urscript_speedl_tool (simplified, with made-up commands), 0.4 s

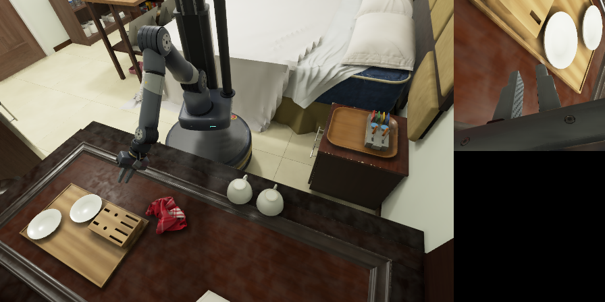R -484 773 547, -59 70 -40, -62 -71 -34, 18. Base. Camera 996, -6 75 65, 100 8 0

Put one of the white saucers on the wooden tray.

speedl(in_tool([-0.040, 0.106, 0.191, -0.16, -0.21, 0.02]), a=5)
rq_move(213)
set_base([0.000, 0.000, 0.000])
